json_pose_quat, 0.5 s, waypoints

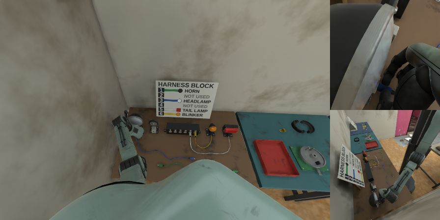R 575 -316 28, 40 -2 -92, -80 -49 -34, 0, tips 21 41 128, 27 68 131, 8 54 76, -14 52 68. Base. Head -51 52. Camera 77 -57 973, 39 -48 -79, -78 -63 0
{"arm": {"position": [0.575, -0.316, 0.028], "rotation": [0.095, -0.844, 0.496, -0.180], "gripper": 0.000, "thumb": [0.021, 0.041, 0.128], "index": [0.027, 0.068, 0.131], "middle": [0.008, 0.054, 0.076], "ring": [-0.014, 0.052, 0.068]}, "base": [0.000, 0.000, 0.000], "head": [-0.891, 0.906]}

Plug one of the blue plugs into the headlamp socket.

{"arm": {"position": [0.581, -0.323, 0.033], "rotation": [0.094, -0.844, 0.496, -0.183], "thumb": [0.026, 0.055, 0.122], "index": [0.028, 0.052, 0.121]}}
